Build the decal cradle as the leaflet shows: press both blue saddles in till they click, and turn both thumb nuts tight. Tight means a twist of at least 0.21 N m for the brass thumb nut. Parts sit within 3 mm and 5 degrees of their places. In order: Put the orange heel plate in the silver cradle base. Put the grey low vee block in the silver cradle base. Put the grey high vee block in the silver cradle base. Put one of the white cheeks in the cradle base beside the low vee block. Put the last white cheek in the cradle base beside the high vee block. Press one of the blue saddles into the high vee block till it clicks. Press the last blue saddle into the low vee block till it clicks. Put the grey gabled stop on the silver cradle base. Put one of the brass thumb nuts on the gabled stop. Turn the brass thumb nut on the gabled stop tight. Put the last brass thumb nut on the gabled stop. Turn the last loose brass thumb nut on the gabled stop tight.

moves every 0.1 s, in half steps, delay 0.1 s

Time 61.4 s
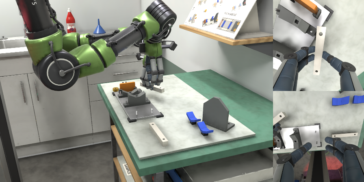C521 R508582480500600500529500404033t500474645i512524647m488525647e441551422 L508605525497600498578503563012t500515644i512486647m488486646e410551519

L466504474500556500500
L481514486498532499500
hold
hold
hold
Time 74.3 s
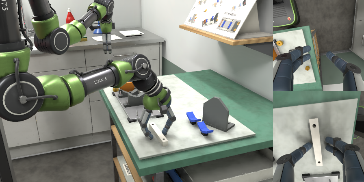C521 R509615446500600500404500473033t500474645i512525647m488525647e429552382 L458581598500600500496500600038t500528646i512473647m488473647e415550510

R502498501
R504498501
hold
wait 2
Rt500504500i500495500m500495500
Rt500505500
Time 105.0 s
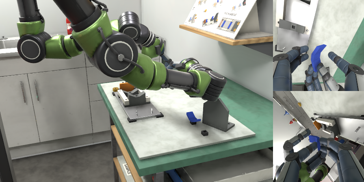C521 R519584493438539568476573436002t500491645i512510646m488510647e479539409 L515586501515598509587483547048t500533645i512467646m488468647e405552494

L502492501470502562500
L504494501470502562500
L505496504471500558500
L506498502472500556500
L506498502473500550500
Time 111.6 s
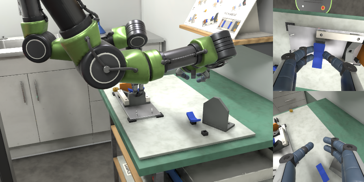C521 R544581481519561577598483489023t500479645i512520647m488520647e469545402 L493601505505600493471508595018t500518645i512483646m488482646e409552494

R472506451501444416500
R463508444496442419500
R455514437493438422500
R449518431490436427500
R445520428485434430500
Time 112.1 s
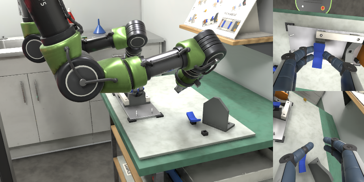C521 R538583471519550585572434522023t500479645i512520647m488520647e459549397 L493601504505600493471508595018t500518645i512483646m488482646e409552494

R442522425481432433500
R441524420476430436500
R441526416473430439500
R441522410468428443500
R441518403463428446500
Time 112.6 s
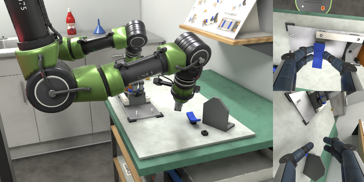C521 R526588454502556583513418555023t500479645i512520647m488520647e446552391 L493601504505600493471508595018t500518645i512483646m488482646e409552494

R447510395459428451500
R457506390454428452500
R469500385451430455500
R478494384446430458500
R490482381441432462500
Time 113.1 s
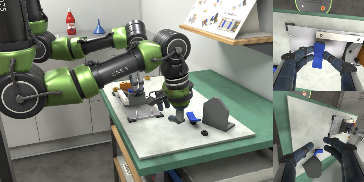C521 R516591431488580558451444567023t500479645i512520647m488520647e432552387 L493601504505600493471508595018t500518645i512483646m488482646e409552494

R498470382438436463500
R508460389441444468500
R515458402445452474500
R514460425456464480500
R511468447469474486500
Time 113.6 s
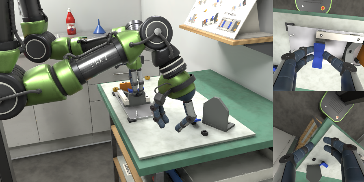C521 R516586405494599515414488550023t500479645i512520647m488520647e423551385 L493601504505600493471508595018t500518645i512483646m488482646e409552494

R505480470482486492500
R500490485
hold
hold
hold
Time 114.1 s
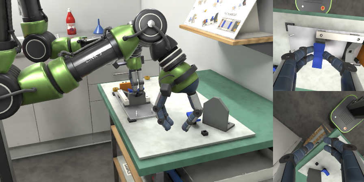C521 R518581397500600500409500540023t500479645i512520647m488520647e422551384 L493601504505600493471508595018t500518645i512483646m488482646e409552494

L498500499499500502500
L500502500498500506500
L501504503
L501504503499500504500
L499506502
L498508499
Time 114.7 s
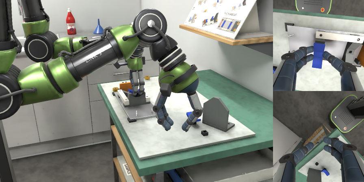C521 R518581398500600500409500541023t500479645i512520647m488520647e422551384 L493602505502600492471508595018t500518645i512483646m488482646e411552494

L496510499
L496510499
L498510499
L498512499
L496512499
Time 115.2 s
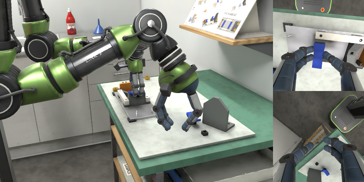C521 R518581398500600500409500541023t500479645i512520647m488520647e422551384 L493604505502600492471508595018t500518645i512483646m488483646e411552494

hold
hold
L496504499
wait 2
L496502499t500491497i500507498m500508498
L496500499t500499500i500501500m500501500
Lt500501500i500499500m500499500
L496496499501500498500t500502500i500497500m500497500
L497478501501500492500t500503500i500496500m500496500
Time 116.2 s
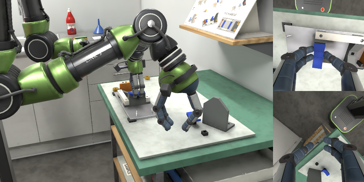C521 R518582398500600500409500541023t500479645i512520647m488520647e422551384 L493605505502600492471508595021t500520645i512482646m488481646e411552494

L500454500503502484500t500505500i500494500m500495500
L518430489504508482500t500505500
L538420474504518487500m500497500
L569430455504532493500
L591450439504544499500
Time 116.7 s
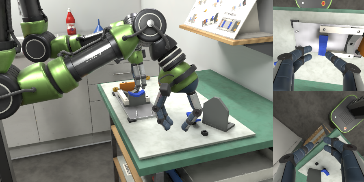C521 R517581398500600500409500541023t500479645i512520647m488520647e422551384 L497593502511599494478508597033t500526645i512476646m488476646e409552494

L607470427504554506500
L613480421506556508500
L617484416507558511500
L618484412507558511500
L621482411506558508500
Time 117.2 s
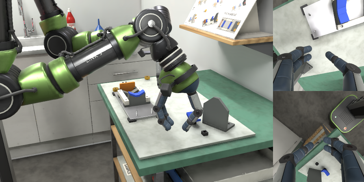C521 R518581398500600500409500541023t500479645i512520647m488520647e422551384 L523587484502600496521504598033t500526645i512475646m488476646e435547487

L623480411505558504500
L618480414504558501500
L613480416503558499500
L607480423501556496500
L598480430501550496500
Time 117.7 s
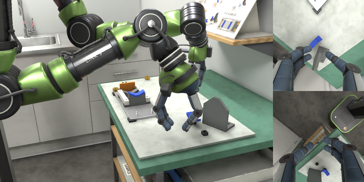C521 R518582397500600500409500541023t500479645i512520647m488520647e422551384 L547584467498600499557502582033t500526645i512475646m488476646e453537479

L570496451499536496500
L541514471499522496500
L514520490
L503512499
hold
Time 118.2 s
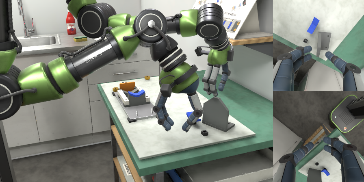C521 R518582397500600500409500541023t500479645i512520647m488520647e421551384 L559585459500600500573500568033t500526645i512475646m488476646e464529474

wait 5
L497498503
hold
hold
hold
L500514500
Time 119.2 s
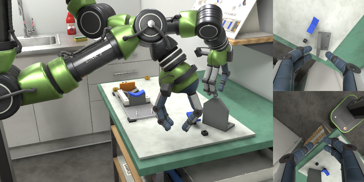C521 R518581397500600500409500541023t500479645i512520647m488520647e422551384 L559585459500600500573500568033t500526645i512475646m488476646e464529474

L500532500
L500548500
L499556502
L499550502
L499536502
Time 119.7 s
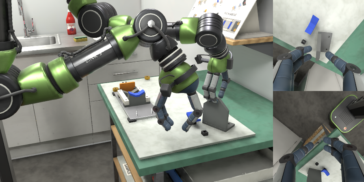C521 R518582397500600500409500541023t500479645i512520647m488520647e422551384 L560592459500600500573500568033t500526645i512475646m488476646e465528474

L500518500
hold
hold
hold
Rt500496500i500504500m500504500 Lt500497500i500504500m500503500
Rt500493500i500507500m500507500 Lt500496500i500505500m500504500
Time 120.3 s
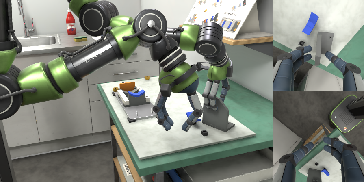C521 R518581397500600500409500541024t500479645i512521647m488521647e422551384 L560597459500600500573500568033t500526645i512476646m488476646e466527474

Rt500493500
Lt500496500i500505500m500504500
Lt500496500i500505500m500504500
Lt500496500i500505500m500504500
Lt500496500i500505500m500504500
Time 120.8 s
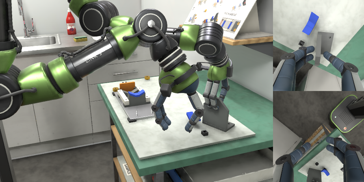C521 R518582397500600500409500541038t500472646i512527647m488527647e422551384 L560597459500600500573500568020t500520645i512483647m488482646e466527474

Lt500496500i500505500m500504500
Lt500496500i500505500m500504500
Lt500496500i500505500m500504500
Lt500496501i500499500m500504501
Lt500496501i500498500m500504501
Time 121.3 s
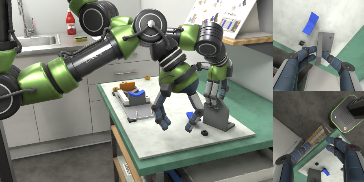C521 R518581397500600500409500541038t500472646i512527647m488527647e422551384 L560597459500600500573500568010t500514645i512488647m488487646e466527474

Lt500496500m500505500
Lt500498499i500502499m500502499
Lt500491496i500508498m500507497
Lt500484492i500514495m500513494
Lt500480489i500516493m500517492
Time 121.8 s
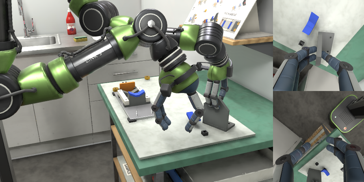C521 R518582397500600500409500541038t500472646i512527647m488527647e422551384 L560597459500600500573500568006t500512645i512489646m488489647e466527474

hold
L496498501t500481490i500516493m500517492
R498498499
L496492501
L497470501
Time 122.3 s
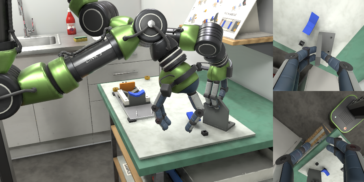C521 R518581397500600500409500541038t500472646i512527647m488527647e421551384 L560597459500600500573500568004t500510644i512489646m488489647e465527474

R498498499 L497444503500496500500
L489424520500476500500
R499500504500498500500 L479420539499452497500
R506504527501492498500 L470440562497426495500
R516508554499486497500 L465464577495410490500
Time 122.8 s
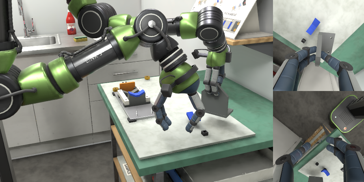C521 R518582397500600500408500540038t500472646i512527647m488527647e422551385 L558585462501600499560500580004t500510644i512489646m488489646e464529475

R530514589499476497500 L462482585490404480500
R541522614499468497500 L464490587486402470500
R543528634501460498500 L462494587482406463500
R542532639501458496500 L461494584478410457500
R540532639501458496500 L459494581476412457500
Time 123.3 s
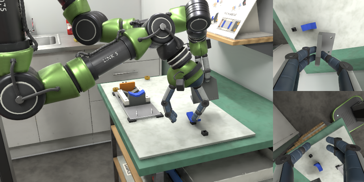C521 R526586418501600499402501520038t500472646i512527647m488527647e431552386 L551582480522597496495505600004t500510644i512489646m488489646e457535482

R543530635501458496500 L459494581472414457500
R546530639501458496500 L461494582469416461500
R551530642501458496500 L462494580465418464500
R551528642503458497500 L462496578464418469500
R546526632503462497500 L463496576460420473500
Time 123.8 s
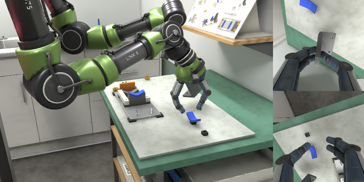C521 R537594452504600499401503485038t500472646i512527647m488527647e449551398 L543580499554584500439539569004t500510644i512489646m488489647e439546492

R532532596503472497500 L462498574460422475500
R517536558503482497500 L462496572459424476500
R507528525 L462494572458426480500t500482492
L464494573457426484500
L464494574456426486500
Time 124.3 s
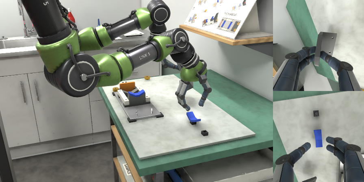C521 R542600465505600501404505472038t500472646i512527647m488527647e456549404 L536580515565576510424564512004t500510645i512489646m488489647e430549497

L467492578456428488500
L466494579456428488500
R498500499 L467496578456428488500
L467496578455426490500
L467492576456426492500
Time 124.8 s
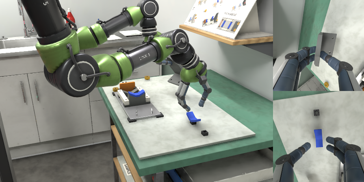C521 R542600465505600501404505472038t500472646i512527647m488527647e456549404 L530579531563575519437564456004t500510645i512489646m488489647e427549501

L467490576456424494500i500517492
L468492574454424498500
L467496576456422501500
L467496578455420504500
L467494578456418507500
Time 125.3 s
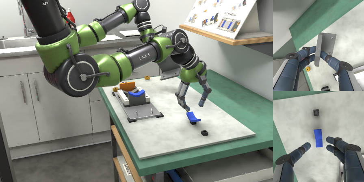C521 R542600465505600501404505472038t500472646i512527647m488527647e456549404 L523578548551582527478542412004t500510645i512489646m488489646e426549506

L469490578455416511500
L469488576456414513500
L472488575458414518500
L477488566459424531500
L482490555459436542500
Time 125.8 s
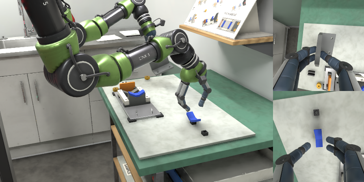C521 R542600465505600501404505472038t500472646i512527647m488527647e456549404 L516577565526594522535512407004t500510645i512489646m488489646e430546515

L489492541464454541500
L493494527474466534500
L496494513485480520500
hold
hold
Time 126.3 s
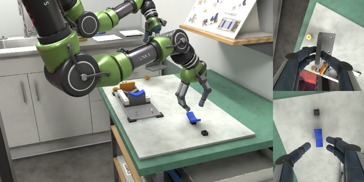C521 R542601466505600501404505472038t500472646i512527647m488527647e455549404 L514577573497600504559505420004t500510645i512489646m488489647e441538527

hold
hold
hold
hold
hold
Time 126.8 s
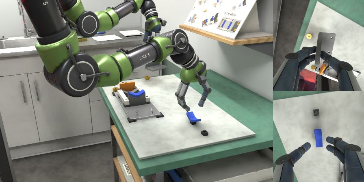C521 R542601465505600501404505472038t500472646i512527647m488527647e455549404 L514577572497600504560505420004t500510645i512489646m488489647e442538527

R501498496 L499498496
hold
hold
L499496496
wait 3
R498518499 Lt500483492i500518492m500518492
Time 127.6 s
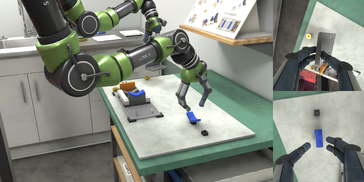C521 R542600465505600501404505472038t500472646i512527647m488527647e456549404 L514577572497600504560505420004t500510645i512489646m488489647e442538527

R497536503
R495552503
R497554501
R499550497
R501538498
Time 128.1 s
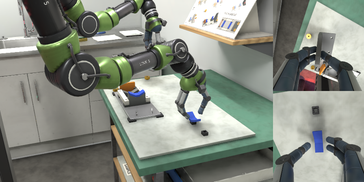C521 R542610466505600501404505472038t500472646i512527647m488527647e456549405 L514577572497600504560505420004t500511645i512490646m488490647e442538527

R499524497
R499510497
hold
hold
hold
Rt500505500i500495500m500494500
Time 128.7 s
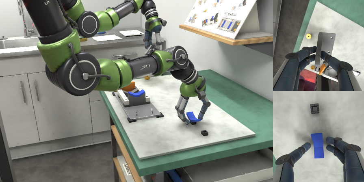C521 R542613466505600501404505472038t500472646i512527647m488527647e456549405 L514577572497600504560505420004t500511645i512490646m488490647e442538527

hold
Rt500505500i500495500
Rt500505500i500495500m500494500
Rt500505500i500495500m500494500
Rt500505500i500495500m500494500
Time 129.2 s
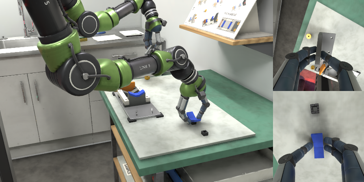C521 R542613466505600501404505472025t500478646i512521647m488520647e456549405 L514577572497600504560505420004t500511645i512490646m488490647e442538527

Rt500505500i500495500m500494500
Rt500501499i500499499m500498499
Rt500509497i500493498m500493497
Rt500517493i500488495m500487494
Rt500522490i500483494m500482493
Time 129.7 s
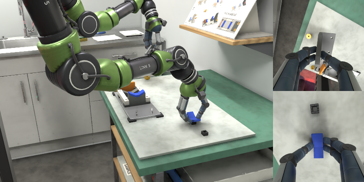C521 R542613466505600501404505472019t500481645i512518647m488517647e456549405 L514577572497600504560505420004t500511645i512490646m488490647e442538527

Rm500483493
Rt500520491i500483494m500482493
R501498498
Rt500519492i500483493
hold
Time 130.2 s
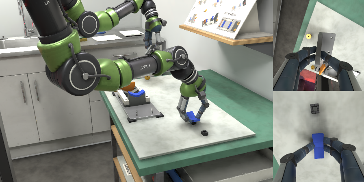C521 R542613466505600501404505472018t500482644i512518647m488517647e456549405 L514577572497600504560505420004t500511645i512490646m488490647e442538527

R501484498
R500460500502502501500 Li500518491
R494438519513510506500
R485428552531524514500
R474436588550538522500
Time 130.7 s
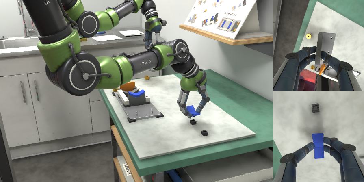C521 R542607468503600505403504476018t500482644i512518646m488517647e456548405 L514577572497600504560505420004t500511645i512490646m488490647e442538527

R466450613564550529500
R465460623569556533500
R469458622571558535500
R474454614569558539500
R478452602567558540500
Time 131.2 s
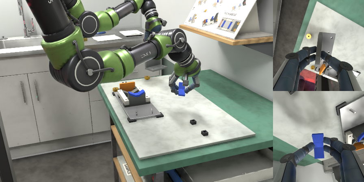C521 R535595496493583556403482515018t500482644i512518646m488517647e458547409 L514577572497600504560505420004t500511645i512490646m488490647e442538527

R483450591562558543500
R490448583557556544500
R495446574554554542500
R498448566551552544500
R498452558547550542500
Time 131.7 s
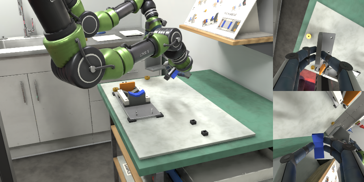C521 R533584516502551586426442536018t500482644i512518646m488517647e459547411 L514577572497600504560505420004t500511645i512490646m488490647e442538527

R500456546543548543500
R501460536539544544500
R503464530537544543500
R506468527535542543500
R507472523531542541500
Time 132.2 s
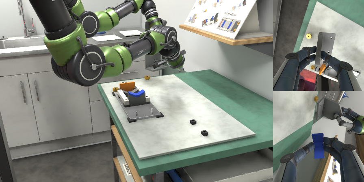C521 R534576524519529594459416535018t500482644i512518646m488517647e458546413 L514577572497600504560505420004t500511645i512490646m488490647e442538527

R508476521529540541500
R507482517527540540500
R505488512527540540500
R503490509526540542500
R501494509525538541500
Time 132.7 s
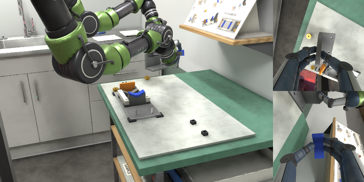C521 R537571529543518588500402520018t500482644i512518646m488517647e458545416 L514577572497600504560505420004t500511645i512490646m488490647e442538527

R502496507523538541500
R501502504522538543500 Lt500484492i500518490
R499504502521538545500
R497508501521540545500
R494512500521540545500
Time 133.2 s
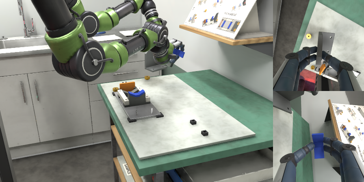C521 R537572530559520578531405501018t500482644i512518646m488517647e458545417 L514577572497600504560505420004t500512645i512491645m488490646e442538527

R490518499519542546500
R486522498518542550500
R481524494517542552500
R475530494518542556500 Lt500482492i500516492m500516492
R468534494515544557500
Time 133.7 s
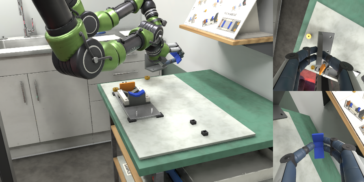C521 R535577530572537559562427471018t500482644i512518646m488517647e457544420 L514577572497600504560505420004t500512645i512491645m488490646e442538527

R464534495515546559500
R456536494512548562500t500518493i500482493m500481492
R446538491510550566500
R433540491509552570500
R419538491506552573500
